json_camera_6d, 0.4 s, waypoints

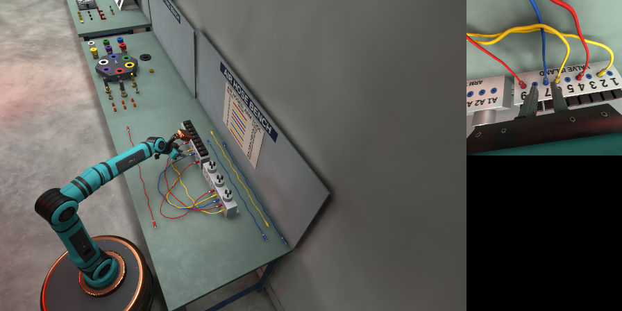R -303 -12 1725, 49 20 85, -57 -66 48, 26. Base. Camera 1450, 9 -63 -77
{"arm": {"position": [-0.303, -0.012, 1.725], "rotation": [-0.660, 0.721, 0.211, -0.571, -0.663, 0.483], "gripper": 0.026}, "base": [0.000, 0.000, 0.000]}

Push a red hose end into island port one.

{"arm": {"position": [-0.441, -0.089, 1.757], "rotation": [-0.386, 0.919, 0.076, -0.892, -0.393, 0.224], "gripper": 0.023}, "base": [0.000, 0.000, 0.000]}
